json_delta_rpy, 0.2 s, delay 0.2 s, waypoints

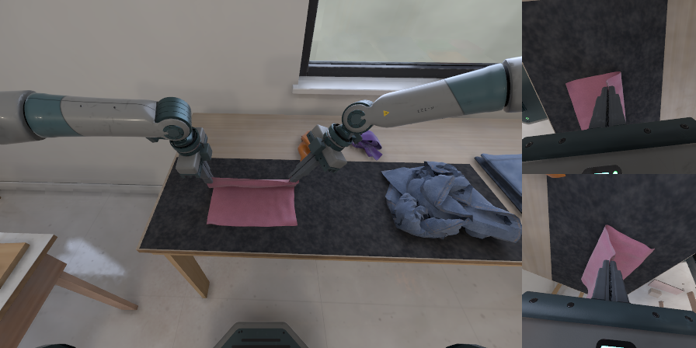R 573 -104 118, 0 51 -86, -96 -24 -15, 2. L 569 165 117, 19 -7 -98, 98 -3 19, 2. Base. Head 0 49. Camera 134 0 639, 66 0 -75, 0 -100 0

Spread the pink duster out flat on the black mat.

{"right": {"position": {"x": -38.5, "y": -1.0, "z": -25.7}, "rotation": {"roll": -1.0, "pitch": -2.9, "yaw": -0.5}}, "left": {"position": {"x": -38.6, "y": 0.9, "z": -26.9}, "rotation": {"roll": 0.5, "pitch": -2.4, "yaw": 0.0}, "grip": 0.00}, "base": {"forward": 0.1, "left": 0.3, "turn_left": 0.0}}
